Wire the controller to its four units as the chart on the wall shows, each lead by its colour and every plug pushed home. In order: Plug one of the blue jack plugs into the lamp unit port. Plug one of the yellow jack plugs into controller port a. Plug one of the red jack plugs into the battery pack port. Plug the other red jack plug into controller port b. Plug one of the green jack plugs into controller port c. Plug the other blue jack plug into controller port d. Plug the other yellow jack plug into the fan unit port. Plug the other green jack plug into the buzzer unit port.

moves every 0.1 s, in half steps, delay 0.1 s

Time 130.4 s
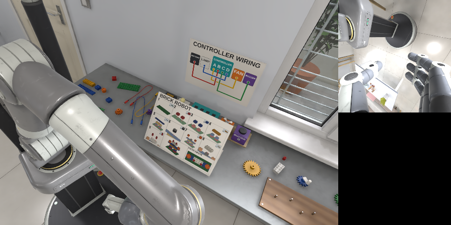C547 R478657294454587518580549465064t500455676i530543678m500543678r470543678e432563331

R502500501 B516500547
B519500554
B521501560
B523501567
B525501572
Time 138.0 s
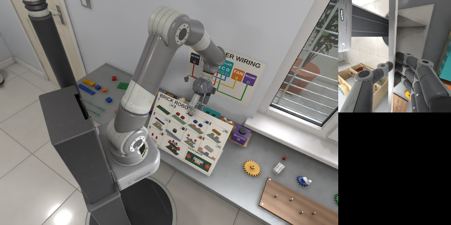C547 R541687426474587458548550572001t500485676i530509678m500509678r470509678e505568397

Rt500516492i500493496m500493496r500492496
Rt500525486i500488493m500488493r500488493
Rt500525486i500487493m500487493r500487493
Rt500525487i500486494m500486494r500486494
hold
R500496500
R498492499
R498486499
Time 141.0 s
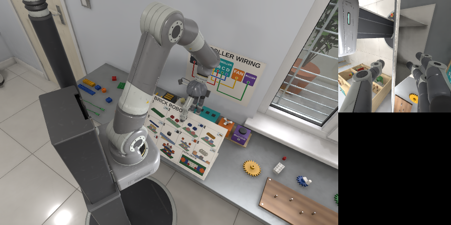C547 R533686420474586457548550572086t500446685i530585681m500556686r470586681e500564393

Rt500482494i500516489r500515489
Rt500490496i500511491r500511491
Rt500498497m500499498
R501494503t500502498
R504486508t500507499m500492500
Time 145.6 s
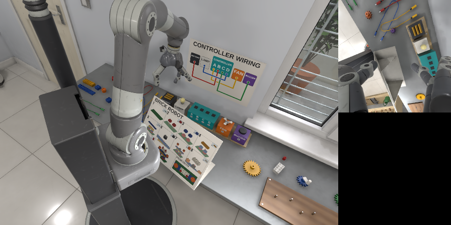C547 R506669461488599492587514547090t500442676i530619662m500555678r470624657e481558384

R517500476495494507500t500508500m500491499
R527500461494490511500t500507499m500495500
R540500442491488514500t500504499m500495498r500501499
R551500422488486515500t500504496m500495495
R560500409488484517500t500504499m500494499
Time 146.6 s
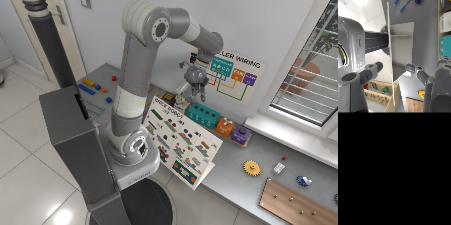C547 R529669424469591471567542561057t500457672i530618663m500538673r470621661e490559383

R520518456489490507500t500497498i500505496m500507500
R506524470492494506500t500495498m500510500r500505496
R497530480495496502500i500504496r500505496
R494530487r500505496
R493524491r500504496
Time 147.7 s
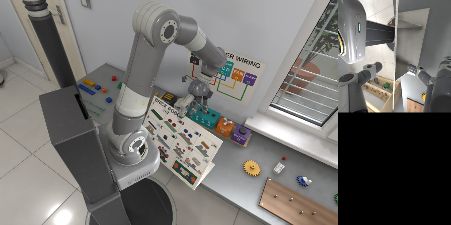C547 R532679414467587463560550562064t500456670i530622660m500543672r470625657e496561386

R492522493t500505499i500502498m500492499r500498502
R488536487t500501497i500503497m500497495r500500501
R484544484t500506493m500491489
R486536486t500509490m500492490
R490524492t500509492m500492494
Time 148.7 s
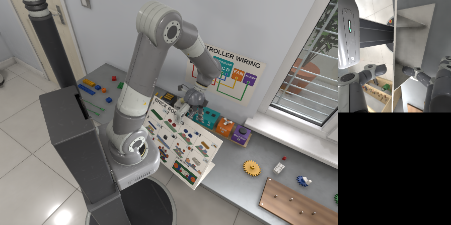C547 R528689410467587463560550562035t500468659i530621661m500527659r470623658e498562388

Rt500507497m500498502r500502498
Rm500496501
Rt500507499m500495500
Rt500505500m500495500
Rt500504500m500495500
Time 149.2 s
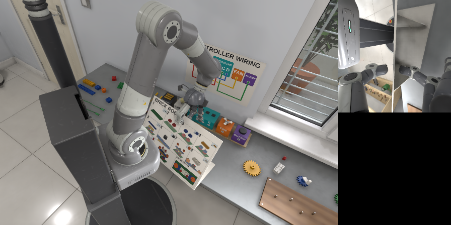C547 R528689410467587463560550562024t500473658i530624657m500520660r470622659e498562388

Rt500504500m500495500
Rt500504499m500495500
Rt500505500m500495500
Rt500505500m500495500
Rt500505500m500495500
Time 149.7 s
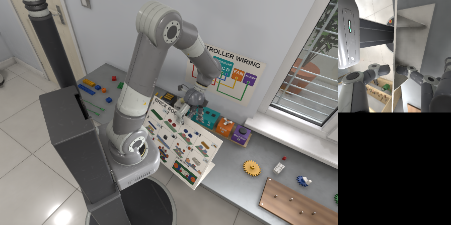C547 R528689410467587463560550562011t500478658i530624657m500512660r470622659e498562388

Rt500505500m500496500
Rt500505499m500497500
Rt500505500m500500499
Rt500505500m500501500
Rt500504497i500498502m500492495r500501499
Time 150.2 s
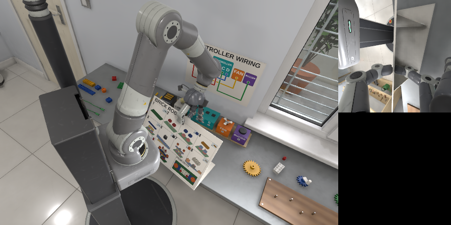C547 R528689410467587463560550562001t500485658i530624657m500509660r470622659e498562388

Rt500509493i500495505m500482489r500498502
R500500500t500514489i500493506m500473481r500494505
Rt500515490i500492506r500492507
Ri500492506m500474482r500491506
Rt500515490i500492506r500493505
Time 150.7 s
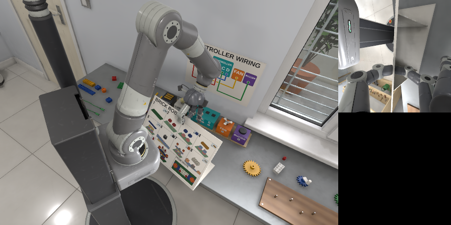C547 R528689410467587463560550562000t500486657i530616664m500506659r470615665e498562387

Ri500492505r500493504
Ri500492505r500492505
Ri500492505
Ri500492505r500493504
R500496500i500492505
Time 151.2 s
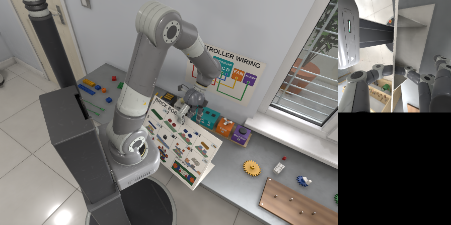C547 R528689410467587463560550563000t500486657i530605671m500506659r470604672e498562387

R500492500
R501486503r500497501
R502482505499496502500
R504484512499492502500r500497501
R508486520498488499500i500500499r500496502
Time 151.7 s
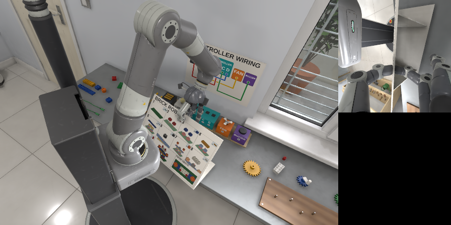C547 R528686411467587463559550564000t500486657i530598675m500506660r470598675e497561387

R513492528498484499500
R515498531499480502500i500499500
R511504523499484502500i500497501r500499500
R507508515498490499500
R504510508498494499500
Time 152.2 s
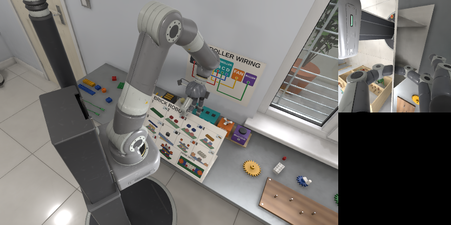C547 R531686417473587458549550571000t500486657i530596676m500506660r470594677e498563390

R501512503
R500510500
R500506500
hold
R500506500
hold
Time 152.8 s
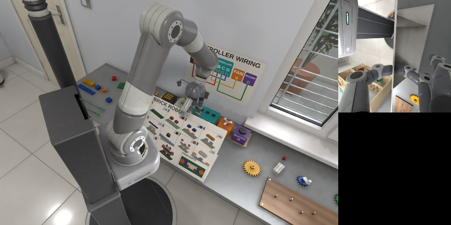C547 R532688418474587457548550572000t500486657i530595676m500506660r470594676e500564392

hold
R502502501
R501498503
R504496506
R506494506
R506498508
R506504508
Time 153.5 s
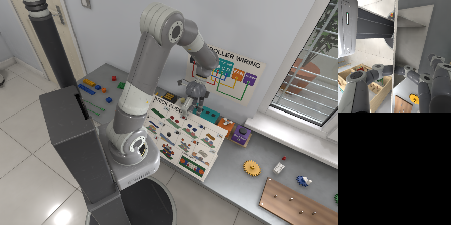C547 R533687419474587457548550572000t500486657i530595676m500506660r470594676e500564393

R502508505
R502508501
hold
hold
R500510500499500502500t500512493m500481486
R500510500497500503500t500504498m500493496
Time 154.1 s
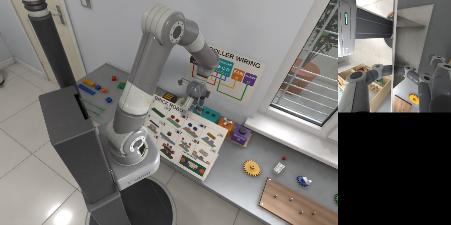C547 R533688420474587457548550572000t500485657i530595676m500505659r470594676e501565394

Rt500499500m500501500
Rt500498500m500502500
Rt500498501m500504501
R502502501t500497500m500505501
R503494503t500488502i500514493m500516501r500514493
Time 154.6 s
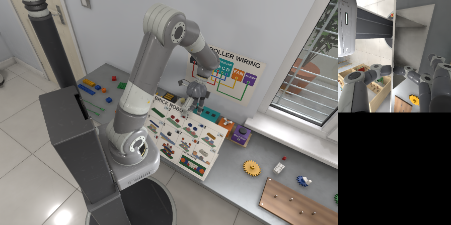C547 R533689420473586456548551571002t500482657i530595676m500507659r470594676e502566395

R506486506t500478501i500520489m500523500r500520489
R510472514t500475506i500522486m500523500r500522486
R512458519t500499500i500516489m500502500r500516489
R515446522t500500499i500511491m500503500r500512491
R515442524t500504497i500507494m500499500r500508494
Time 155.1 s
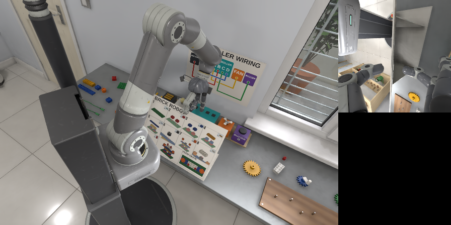C547 R535683423473586456548551571046t500461661i530618663m500530660r470617663e501565394

R511448523500502500500t500501498
R505456521503506499500t500506500m500497500
R493470525508510494500t500501500m500495499
R481484536512516489500t500505498i500501499m500487496r500498502
R464500553517524487500t500505500i500504496m500495500r500501499
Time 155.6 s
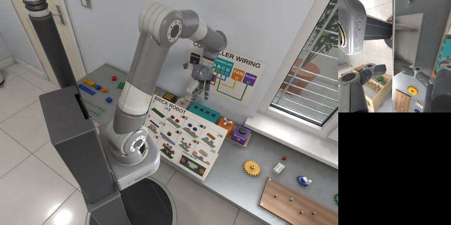C547 R536669431474589462554546571034t500468658i530621661m500525660r470624658e497563391

R451514567521528482500
R436528579523532478500t500504501
R423538585523532476500t500504500
R417548585521532476500t500504500
R414558582519532475500t500503498i500504497m500494498r500501499
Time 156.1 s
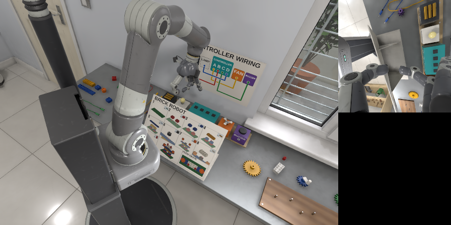C547 R522675449482597483576525560024t500473658i530620661m500521660r470623659e489560388

R410566570517532476500t500507496i500499500m500487494r500497502
R404572555513532481500t500501499i500504496m500498499r500502498
R403576540511530487500t500500501m500505502r500505496
R405582528507530492500r500506494
R409590511504532495500r500504496
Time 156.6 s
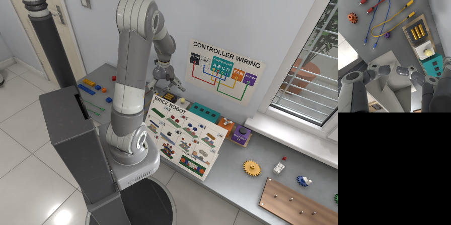C547 R498694467498600497593503536015t500478656i530623658m500516658r470621661e482561395

R415596495503532499500e474520561
R426596480504532499500
R439590470503530499500
R453582460502528501500
R468570459502526501500
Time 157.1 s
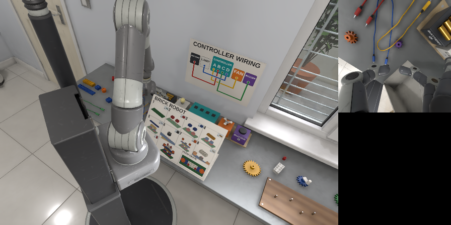C547 R476719465500600498600500507020t500477658i530624657m500520660r470624657e476567411

R482554462502520501500
R490540469502516501500
R496524482502510501500
R499512491500506500500
hold
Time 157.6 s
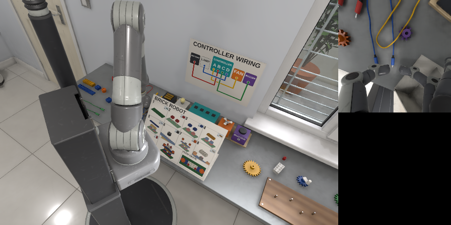C547 R471732457500600499599500489020t500477658i530624657m500520660r470625657e472572419

R499502497
hold
hold
R500514500506500500500
R497530501511500500500
R496540501513498498500
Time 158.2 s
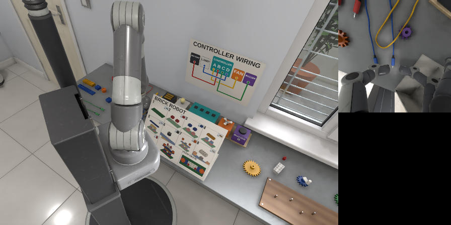C547 R471734456500600501599500487020t500477658i530624657m500520660r470625657e472573420

R494542500514498496500
R496540499509500499500
R498532499504500499500
R503524499
R501516498
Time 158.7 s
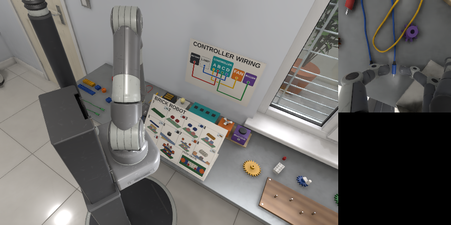C547 R470746457501600509599500489020t500477658i530624657m500520660r470625657e468580429

R500508500
hold
hold
Rt500505500m500496500
Rt500506500
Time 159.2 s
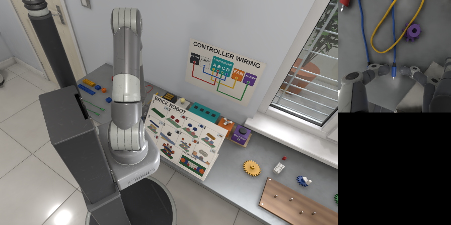C547 R470747457501600509599500488020t500477658i530624657m500520660r470625657e468581430

Rm500495500
Rt500504500m500495500
Rt500503500m500496500
Rt500503500m500495500
Rt500504500m500495500
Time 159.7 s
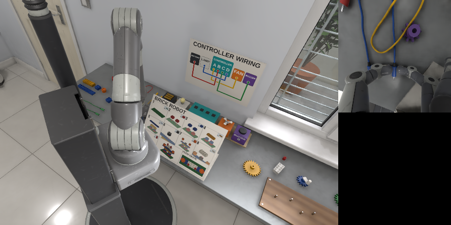C547 R470747457501600509599500488007t500483658i530624657m500514660r470625657e468581430

Rt500499500m500500501
Rt500502498i500498502m500496497r500498502
R500496500i500496504r500496504
R500488500t500504498i500495504m500494497r500495505
R501482498i500495504r500495504
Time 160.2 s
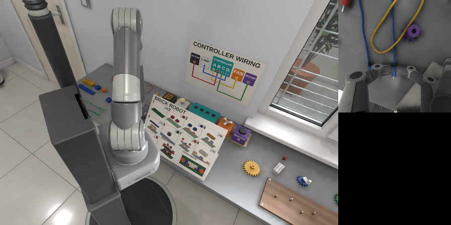C547 R470746457501600509599500488005t500484658i530622659m500512659r470623659e468581430

R501476498t500504498r500498502
R500470500t500505498i500496503m500493497
R498466499i500496503m500492496r500502498
R498466499
R500472500t500506497i500497502m500490495r500500499
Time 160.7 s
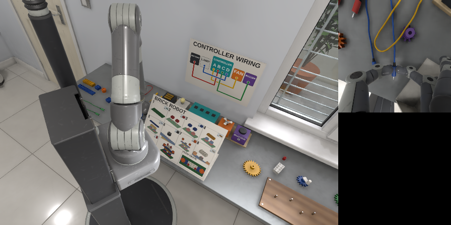C547 R470739456501600510599500488004t500484658i530616664m500512660r470617663e468575423

R500484500
Rt500507496i500497502m500489494r500502498
hold
Rt500509495i500497502m500487493r500504497
hold
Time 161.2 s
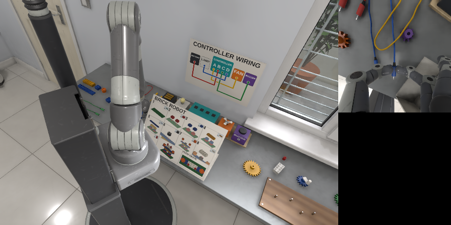C547 R470736457501600509599500488004t500484658i530612666m500512660r470612668e468572420

R502494505500492500500i500497502m500486492r500504497
R505486510497482501500
R507474517494466500500t500510494i500497502m500484491r500501499
R510464527492448499500
R513454536490432499500t500511493i500497502m500483489r500501499
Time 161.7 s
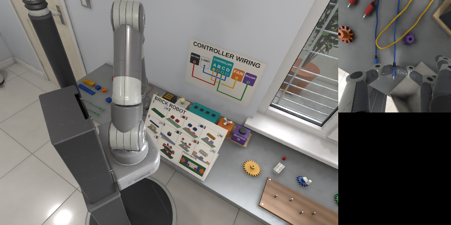C547 R471732459500600507600500508004t500485658i530609669m500512660r470613667e472571418

R518452538491420497500
R524454540493412495500t500512492i500497502m500481488r500502498e547498487
R527460539496410494500e546500491
R532470537499410496500t500513492i500497501m500480487r500503498e541502493
R535482533501408496500e542506494
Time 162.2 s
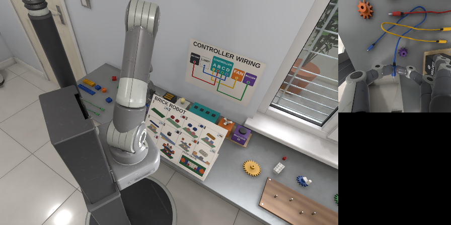C547 R477720470502600501563498577004t500485658i530605671m500512660r470608670e484569413

R543492528503408497500t500514491i500498501m500479486r500504497e550510496
R554500521504410499500e557512495
R564510512506414500500t500515491i500498502m500477485r500499500e565514491
R570518501511422500500t500515490i500497502m500477484r500497502
R570522493516434503500t500516490i500497502m500476484r500495503e566512475
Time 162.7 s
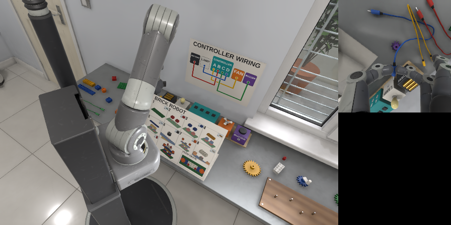C547 R492720476500600507483493598004t500485659i530603673m500512660r470611668e499572412

R570524489521446507500t500516489i500497501m500475483r500494504e567514466
R560522487524458511500e576518459
R546518484523468512500t500517489i500497501m500474482r500495503e583522451
R538516482523474514500e590532443
R534516482522476516500t500518488i500498501m500473481e598544433
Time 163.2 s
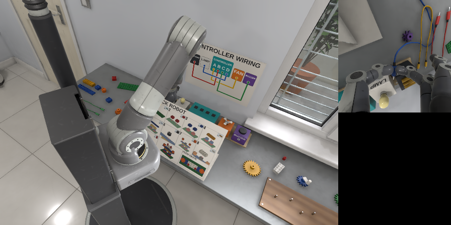C547 R508725474486596524445472579004t500485659i530598674m500512660r470604672e519577402

R532514482520478516500i500498501m500473480r500497501e602554426
R530514481519478517500e601564419
R529516476521476520500i500498501r500497501e599580412
R533524471520474522500r500496502
R536530470518476521500r500495502
